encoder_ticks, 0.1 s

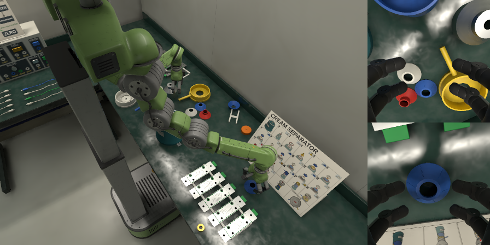R joints 44 10 32 37 151 96 27, 417 -521 823, 0 0 -100, 16 99 0, 57, tips 19 -37 137, 18 36 136, -18 36 136, -18 -36 136. L joints -4 -19 41 85 128 137 2, 423 175 930, 0 0 -100, 64 77 0, 57, tips 18 36 137, 18 -37 137, -18 -37 137, -18 37 137. Torso joints 842. Base. Camera -136 -773 1919, 34 54 -77, 83 -55 -2
2548,2167,2414,2473,3767,3137,2350,57,19,-37,137,18,36,136,-18,36,136,-18,-36,136,2007,1830,2515,3018,3509,3604,2076,57,18,36,137,18,-37,137,-18,-37,137,-18,37,137,842,0,0,2048

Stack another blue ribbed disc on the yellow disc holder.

2548,2171,2406,2476,3768,3136,2350,57,19,-36,136,18,37,136,-18,36,136,-18,-36,136,2007,1827,2527,3020,3492,3627,2060,57,18,37,137,18,-37,137,-18,-37,136,-18,37,137,835,0,0,2048
